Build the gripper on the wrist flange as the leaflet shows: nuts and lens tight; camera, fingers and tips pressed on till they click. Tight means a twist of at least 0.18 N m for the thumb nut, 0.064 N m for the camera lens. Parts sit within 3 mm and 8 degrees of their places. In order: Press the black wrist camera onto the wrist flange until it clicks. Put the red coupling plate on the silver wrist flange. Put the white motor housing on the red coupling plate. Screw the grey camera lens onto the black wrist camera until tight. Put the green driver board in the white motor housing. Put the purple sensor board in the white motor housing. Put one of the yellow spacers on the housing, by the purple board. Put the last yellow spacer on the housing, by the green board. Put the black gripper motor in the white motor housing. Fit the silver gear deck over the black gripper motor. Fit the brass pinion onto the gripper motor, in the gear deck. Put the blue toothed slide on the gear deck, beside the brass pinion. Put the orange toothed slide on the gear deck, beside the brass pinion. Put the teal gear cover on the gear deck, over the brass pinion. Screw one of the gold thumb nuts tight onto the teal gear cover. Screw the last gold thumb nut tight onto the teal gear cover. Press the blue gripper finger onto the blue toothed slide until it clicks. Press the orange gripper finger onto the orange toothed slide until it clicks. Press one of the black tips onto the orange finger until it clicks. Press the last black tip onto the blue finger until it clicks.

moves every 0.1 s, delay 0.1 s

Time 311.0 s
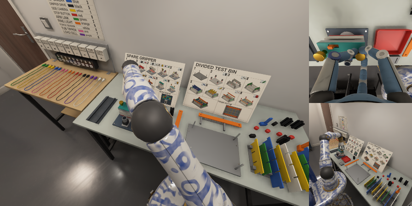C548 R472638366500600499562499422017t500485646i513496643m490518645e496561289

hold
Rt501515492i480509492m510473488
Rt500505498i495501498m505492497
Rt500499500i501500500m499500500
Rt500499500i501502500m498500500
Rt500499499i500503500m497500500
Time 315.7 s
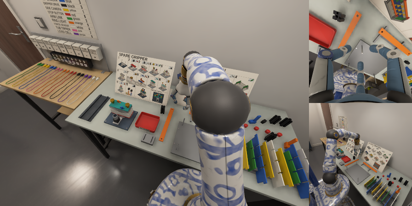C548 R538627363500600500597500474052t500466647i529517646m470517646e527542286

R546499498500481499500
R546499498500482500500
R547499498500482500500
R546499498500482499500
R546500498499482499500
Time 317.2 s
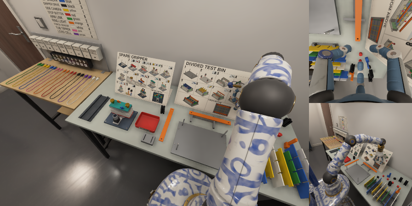C548 R614627360500600499571500570052t500466647i529517646m470517646e562552299

R549512498500484500500
R549517498501487499500
R547523499501490499500
R544527499500492500500
R536529499500495500500
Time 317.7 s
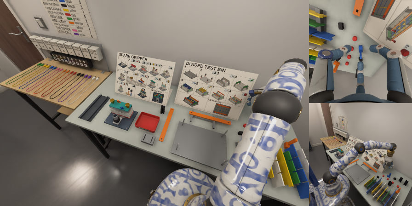C548 R641635359500600500549500587052t500466647i529517646m470517646e581567303

R526527499
R513515500
R504505500
hold
hold
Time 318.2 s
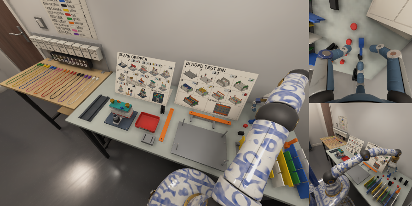C548 R652645358500600499545501589052t500466647i529517646m470517646e591579304

hold
hold
hold
R500511501t500501500m501500500
R500522502500501500500t500506498i494496498m506497498
R500527502t500503500i498499500m501499500
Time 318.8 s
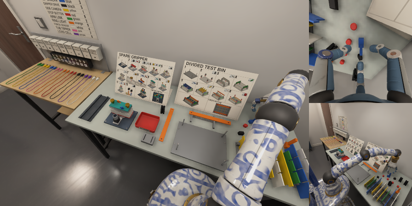C548 R652647358500600500546500589052t500466647i529517646m470517646e591579305

R500526501501501500500t500503499i497498499m503498499
R500526500t500508498i490495497m510494497
R500524500t500501500i499500500m500500501
R500519501t500497502i503502502m498501502
R500513500t500495502
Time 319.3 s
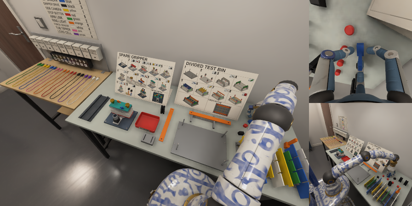C548 R652661359500600500547500588035t500474645i521513644m478513644e591583306

R500507500
hold
hold
hold
Rt500513500i493495501m503498500
hold
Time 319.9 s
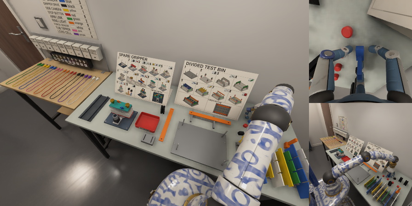C548 R652665359500600500547500588045t500470647i526516647m474515647e592584307

Ri492495500
Ri493496499
hold
Rt500502499i493496498
Ri490495497
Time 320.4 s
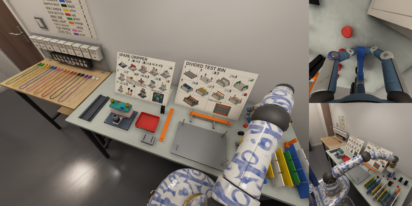C548 R652665359500600500547500588028t500482647i518510648m476513647e592584307

Rt500503498i488494495
Rt500504498i488493494m502500499
Rt500505498m503500499
Rt500506498i491492494m505501499
hold
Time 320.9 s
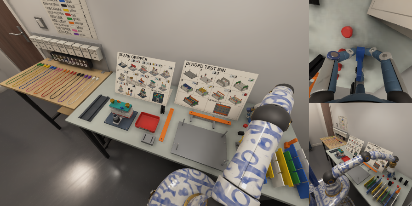C548 R652665359500600500547500588026t500482647i514510647m476513647e592584307

R500499500
R500495500
R499490498
R497484492
R495480486e488477495
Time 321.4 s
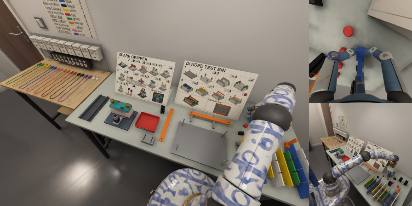C548 R652662358500600500547500588026t500482647i515510647m477514647e591583306

R493482480
R492488477
R494494484
hold
hold
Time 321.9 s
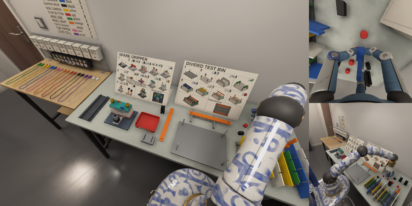C548 R649655349500600501547499588026t500482647i515510647m477514647e585570303

hold
hold
B500508500
B500519500
B500526500
